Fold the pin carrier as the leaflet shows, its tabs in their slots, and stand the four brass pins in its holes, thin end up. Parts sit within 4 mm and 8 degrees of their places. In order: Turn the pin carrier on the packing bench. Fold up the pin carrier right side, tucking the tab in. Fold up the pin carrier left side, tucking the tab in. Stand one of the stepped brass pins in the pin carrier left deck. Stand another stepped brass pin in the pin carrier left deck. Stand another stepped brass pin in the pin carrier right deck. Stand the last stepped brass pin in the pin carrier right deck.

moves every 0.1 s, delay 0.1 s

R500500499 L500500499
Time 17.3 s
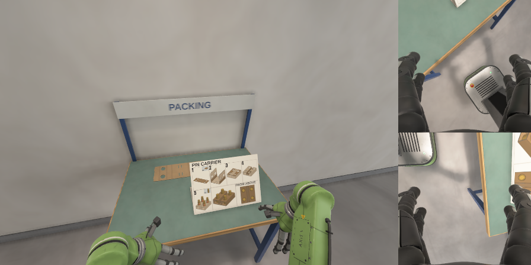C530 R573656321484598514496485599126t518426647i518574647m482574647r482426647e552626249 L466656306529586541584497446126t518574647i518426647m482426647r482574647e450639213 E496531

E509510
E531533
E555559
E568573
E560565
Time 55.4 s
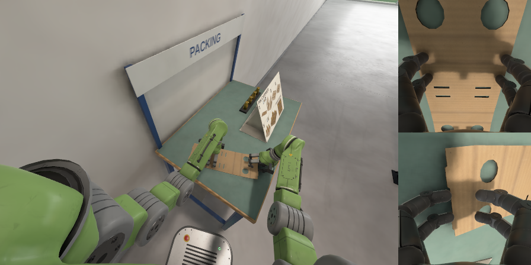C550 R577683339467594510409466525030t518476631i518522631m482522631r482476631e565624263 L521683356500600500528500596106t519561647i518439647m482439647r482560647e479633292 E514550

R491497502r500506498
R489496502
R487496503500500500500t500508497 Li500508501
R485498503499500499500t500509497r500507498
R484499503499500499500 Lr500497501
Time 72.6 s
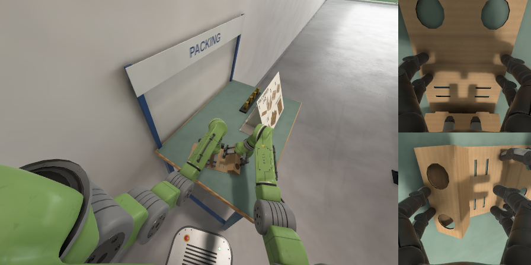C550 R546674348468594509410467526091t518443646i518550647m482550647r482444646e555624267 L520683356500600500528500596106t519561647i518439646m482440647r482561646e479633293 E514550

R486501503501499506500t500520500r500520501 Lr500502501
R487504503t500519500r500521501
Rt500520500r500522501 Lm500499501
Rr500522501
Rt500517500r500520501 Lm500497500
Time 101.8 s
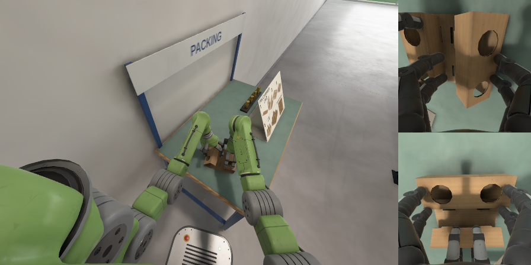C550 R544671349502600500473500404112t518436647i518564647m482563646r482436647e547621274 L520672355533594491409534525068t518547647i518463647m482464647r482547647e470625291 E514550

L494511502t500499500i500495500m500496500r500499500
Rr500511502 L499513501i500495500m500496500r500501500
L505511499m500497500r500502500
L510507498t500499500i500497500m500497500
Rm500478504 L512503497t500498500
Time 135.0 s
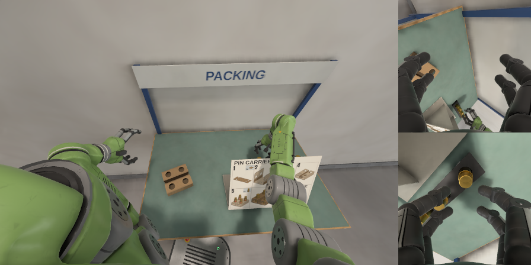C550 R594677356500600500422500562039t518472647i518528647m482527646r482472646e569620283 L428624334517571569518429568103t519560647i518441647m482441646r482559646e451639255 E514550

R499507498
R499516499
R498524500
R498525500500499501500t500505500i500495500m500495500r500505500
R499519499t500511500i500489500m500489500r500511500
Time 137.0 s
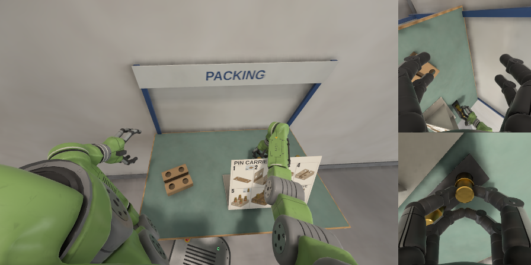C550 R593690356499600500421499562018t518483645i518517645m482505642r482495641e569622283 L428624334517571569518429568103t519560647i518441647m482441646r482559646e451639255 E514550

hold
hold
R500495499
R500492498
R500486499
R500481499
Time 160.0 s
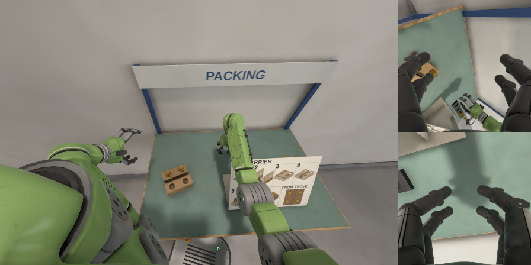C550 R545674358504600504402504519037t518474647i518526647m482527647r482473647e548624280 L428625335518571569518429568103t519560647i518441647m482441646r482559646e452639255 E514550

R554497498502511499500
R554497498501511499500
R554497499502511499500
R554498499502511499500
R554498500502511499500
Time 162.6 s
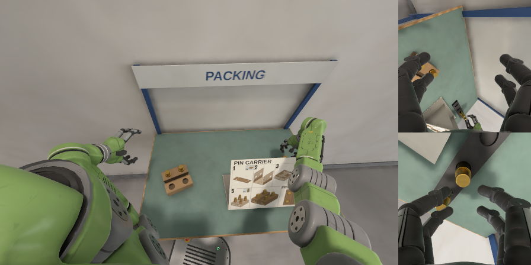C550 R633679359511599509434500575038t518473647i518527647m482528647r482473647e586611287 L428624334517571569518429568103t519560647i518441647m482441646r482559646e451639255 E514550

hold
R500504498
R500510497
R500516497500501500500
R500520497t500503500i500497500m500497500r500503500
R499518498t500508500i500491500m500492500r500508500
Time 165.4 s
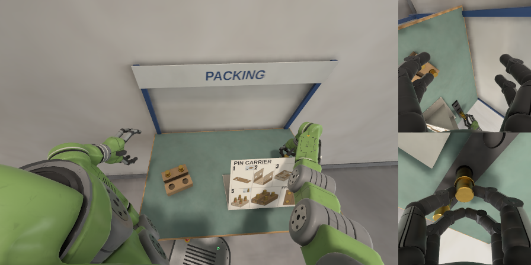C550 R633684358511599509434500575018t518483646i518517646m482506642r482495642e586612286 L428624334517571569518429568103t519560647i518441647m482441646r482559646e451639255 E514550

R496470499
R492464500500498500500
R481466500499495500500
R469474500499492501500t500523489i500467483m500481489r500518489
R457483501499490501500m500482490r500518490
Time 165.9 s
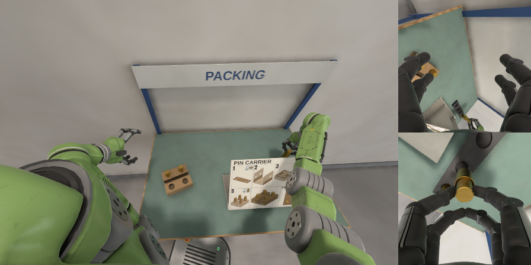C550 R628668358510599510430500572018t518483646i518517646m482506642r482495642e581614284 L428624334517571569518429568103t519560647i518441647m482441646r482559646e451639255 E514550

R450490501499490501500t501522490i500468484r500517490
R446493502498490501500
R446494502498490501500
R446494502499490501500t500521490i500469484m500483491r500516491
R446494502499490501500
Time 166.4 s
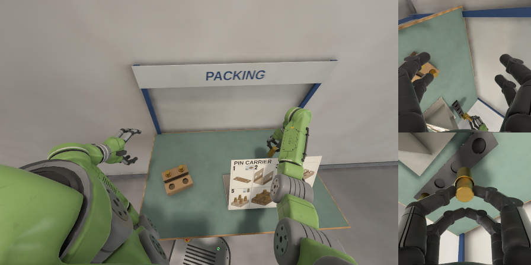C550 R604664359508599510419501559018t519483646i518518646m482506642r482495642e571619282 L428624334517571569518429568103t519560647i518441647m482441646r482559646e451639255 E514550

R446494502499489501500i500469485
R446494502499489501500
R447494501499490501500
R447494501499490501500
R448494502500490501500
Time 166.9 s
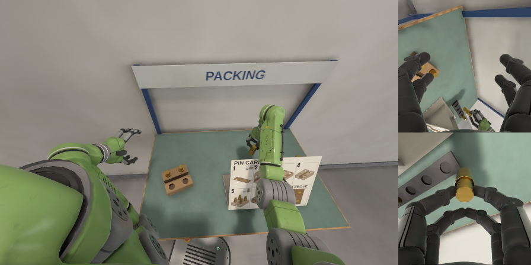C550 R572662361505599510409501541018t519483646i518518646m482506642r482495642e557621281 L428624334517571569518429568103t519560647i518441647m482441646r482559646e452639255 E514550

R448494502500490501500
R449494500500490501500
R449494497500490501500
R450496492500490500500e481498497
R452499486500491500500e482499492 Le500500500
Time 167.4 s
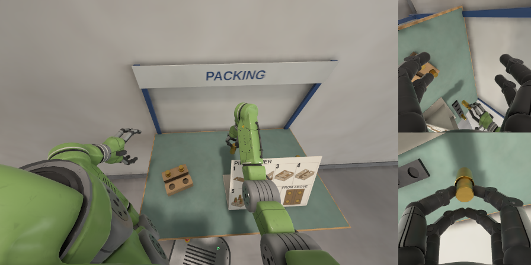C550 R544659361503599512403500523018t519483646i518518646m482506642r482495642e545621280 L428625334517571569518429568103t519560647i518441647m482441646r482559646e452639255 E514550

R454500480500491501500
R455502475499490501500
R455502474499490501500
R455502474500491501500
R455502474500490501500t500520491i501470485m500484492r500515492 L501499499
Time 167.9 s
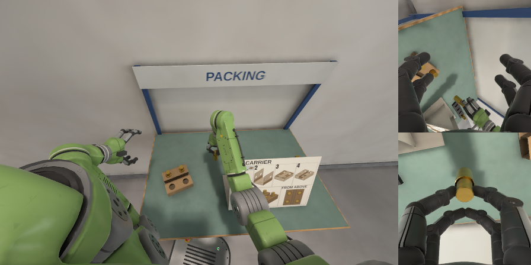C550 R518662350501599512400500505018t519483646i518518646m482506642r482495642e537625272 L428625334517571569517429568103t519560647i518441647m482441646r482559646e452640255 E514550

R455503473500490501500
R456502474500490501500
R455502474500490500500
R455502474500490500500
R455502474500490501500i501470485
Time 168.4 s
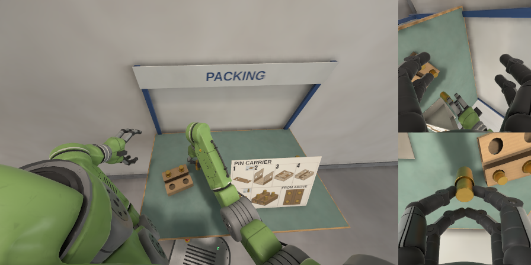C550 R493664337499599513401501486018t519483646i518518646m482506642r482495642e528627265 L428625335517571569517429568103t519560647i518441647m482441646r482559646e452640255 E514550

R456502474500490501500i501470486m500485492
R456502474500490501500i501471486
R457504474500489501500i501471486
R460506477501488501500i502471486
R469514481500491500500i502471486r500514492
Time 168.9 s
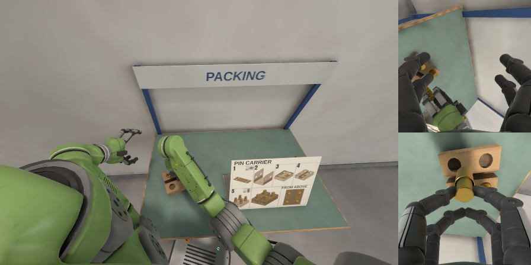C550 R468667323496599513406500467018t519483646i518518646m482506642r482495642e520628260 L429625335517571569517429568103t519560647i518441647m482441646r482559646e452640255 E514550

R480520487500495500500i502471486
R490519493i502471486
R498515497i502471486
R502508498i502471486
Ri502471486
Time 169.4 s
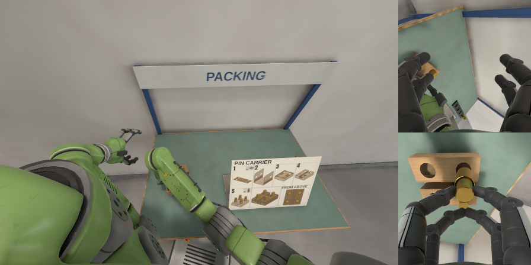C550 R460677319495599513408501460018t519483646i518518646m482506642r482495642e518630259 L429625335517571569517429568103t519560647i518441647m482441646r482559646e452640255 E514550

R501498499i502471486
Ri502471486
Ri502471486
Ri502470486
R502499499i502470486
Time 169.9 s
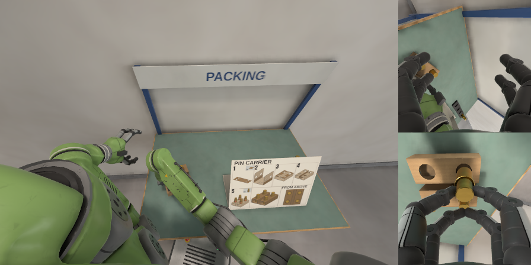C550 R460677319495599513408500460018t519483646i518518646m482506642r482495642e518630259 L429625335518571569517429568103t519560647i518441647m482441646r482559646e452640255 E514550

Ri502471486
Ri502471485
Rt499519491i502471485
Ri502471485
Ri502471485
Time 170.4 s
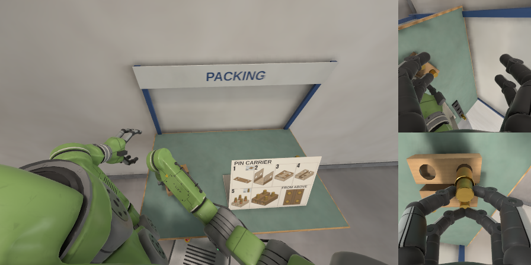C550 R460677319495599513408500460018t518483646i518518646m482506642r482495642e518630259 L429625335517571569518429568103t519560647i518441647m482441646r482559646e452640255 E514550

R501500498i502470485r500515492
R502503497t501520491i502470485
R502505497i502470485
R501505498i502470485
R501505498i502470485
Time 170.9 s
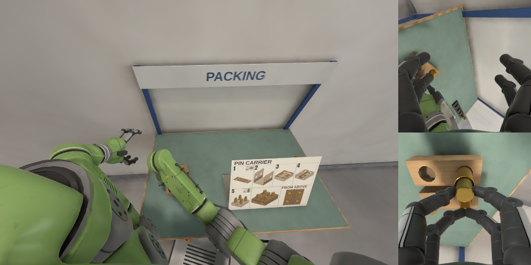C550 R461679318495599513408500460018t518483646i518517646m482506642r482495642e519631258 L429625335517571569517429568103t519560647i518441647m482441646r482559646e452640255 E514550

R501505498i502471485
R501507498i502471485
R501511498t500519492i502471486r500514492
R501514498i502471486
R501514498i502471485
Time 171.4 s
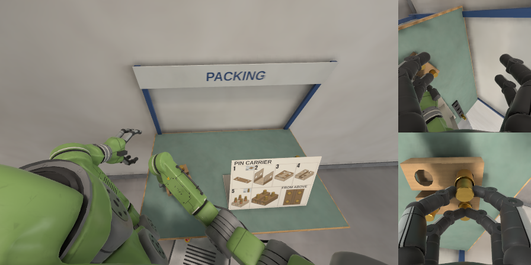C550 R461685318495599513408500460018t518483646i518517646m482506642r482495642e520633257 L429625335517571569517429568103t519560647i518441647m482441646r482559646e452640255 E514550

R501511499i503471485
R501507498i503472486m500486492
R501504498t500510496i501485494m500493496r500507496
R501502498t500501500i500500501m500499500r500501500
Rt500499500i500501500m500501500r500499500
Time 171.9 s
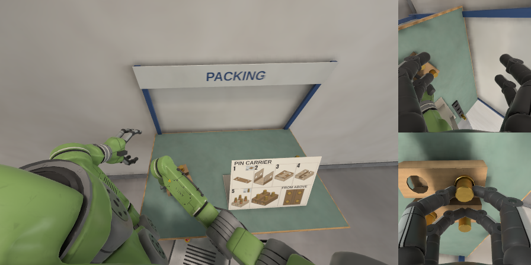C550 R461690318495599513408500460019t518483646i518518646m482506642r482495642e520634257 L429625335517571569517429568103t519560647i518441647m482441646r482559646e452640255 E514550

Rt500498500i500501500m500501500r500499500
Rt500498500i500501500m500502500r500498500
Rt500498500i500502500m500502500r500498500
Rt500492500i500508500m500513502r500487502
Rt500494500m500515503r500484503
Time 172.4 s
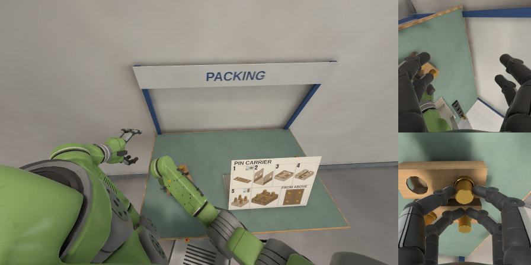C550 R461690318495599513408500460025t518479647i518521647m482509643r482492643e520634257 L429625335518571569517429568103t519560647i518441647m482441646r482559646e452640256 E514550

Ri500505500m500514503r500485503
Rm500509502r500490502
hold
Rm500503501r500497501
hold
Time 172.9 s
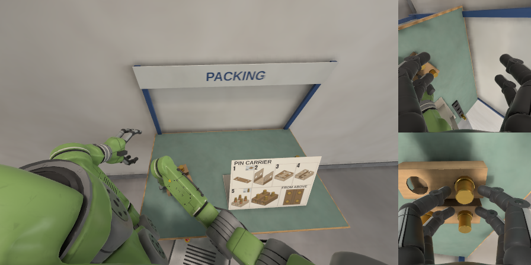C550 R461690318495599513408500460037t518474647i518527647m482526646r482474646e520634257 L429625335517571569517429568103t519560647i518441647m482441646r482559646e452640256 E514550

hold
R501495499
R501491499
R500486499
R502482500
R508477502
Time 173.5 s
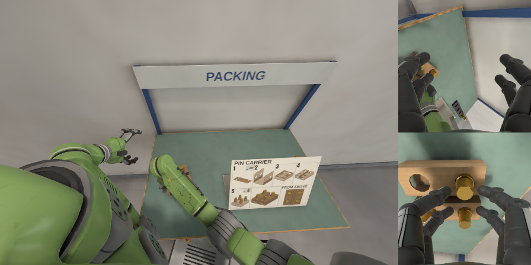C550 R461686318495599513408500460037t518474647i518527647m482526647r482474647e520633257 L429625335518571569517429568103t519560647i518441647m482441646r482559646e452640256 E514550

R515474506500502500500
R526478512500507500500
R537485517500511499500
R544490520499513498500
R547493521499512498500
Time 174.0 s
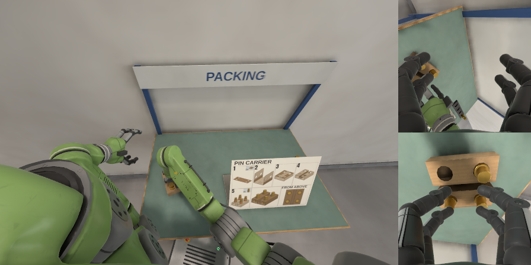C550 R474675325496599513404501471037t518474647i518527647m482526647r482474647e525632259 L429625335518571569517429568103t519560647i518441647m482441646r482559646e452640256 E514550

R548494522500511498500
R548495522501511498500
R547495522501512498500
R547495521500512498500t500499500m500501500
R548494522500511498500
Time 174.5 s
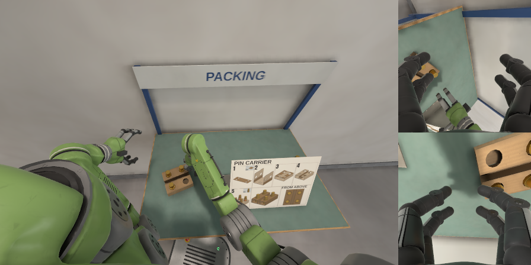C550 R500673337502599513400503493037t518474647i518527647m482526647r482474647e533632263 L428625335518571569517429568103t519560647i518441647m482441646r482559646e452640256 E514550

R547494522501511498500
R547494521501512498500
R547494521501512498500
R548494521502511498500
R547494521502510498500
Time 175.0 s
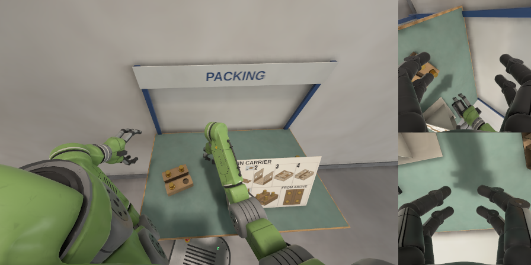C550 R526670349507599513401505514038t518473647i518527647m482527647r482474647e540629270 L428625335518571569517429568103t519560647i518441647m482441646r482559646e452640255 E514550

R547494522502511499500
R547495520502511499500
R548496517502511498500
R549497512502511498500r500499500
R550498506502511498500
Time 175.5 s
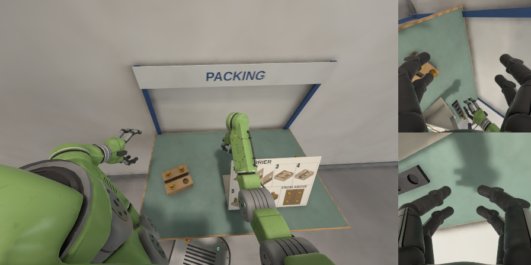C550 R552668360512598514406507535038t518473647i518527647m482527647r482474647e549626278 L428625335518571569517429568103t519560647i518441647m482441646r482559646e452640255 E514550

R551500500502511499500
R552501497502511499500
R553501497502511498500
R552502497503510498500
R551502496503510498500
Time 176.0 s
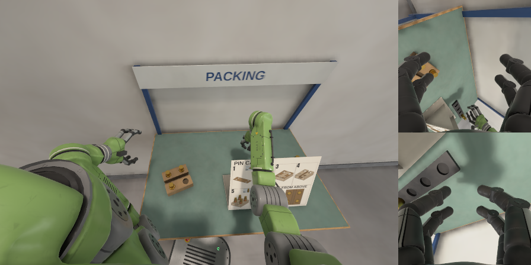C550 R580668361517598514416507553038t518473647i518527647m482527647r482473647e559626278 L428625335517571569518429568103t519560647i518441647m482441646r482559646e452640255 E514550

R552502496502511498500
R552502497502512499500i500501500
R552502496503512499500
R552501496503511498500
R552501496503510498500
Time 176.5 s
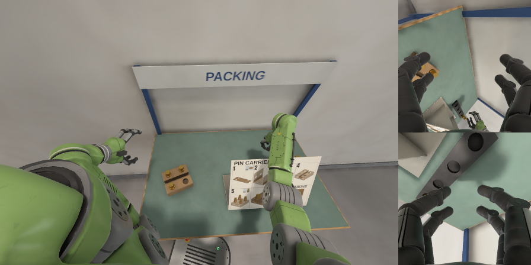C550 R609670359522597514429506570038t518473647i518527647m482527647r482473647e570623280 L428625335517571569518429568103t519560647i518441647m482441646r482559646e452640255 E514550

R551501497504511498500
R551502497504511498500
R551502496504511498500
R550502496504513498500
R548504497505514498500
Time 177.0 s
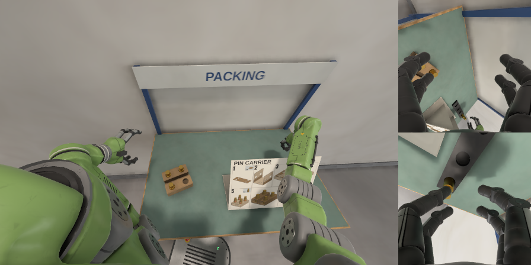C550 R637671358527595514446503584039t518473647i518528647m482527647r482473647e583617283 L428625335517571569518429568103t519560647i518441647m482441646r482559646e451640255 E514550

R540509498504510499500
R529514498502505499500
R516515498
R505513499
R500507499
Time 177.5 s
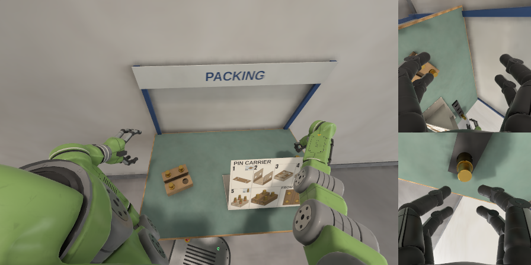C550 R654677357530594514457500590039t518473647i518528647m482527647r482473647e590610285 L428625335517571569518429568103t519560647i518441647m482441646r482559646e451640255 E514550

hold
hold
hold
hold
hold
R498499499
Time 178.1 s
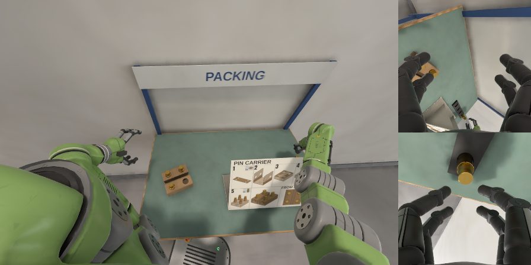C550 R654679357531594515457500590039t518473647i518528647m482527647r482473647e591610285 L428625335517571569518429568103t519560647i518441647m482441646r482559646e451640255 E514550

R497499499
hold
hold
hold
R499503499
R499509499
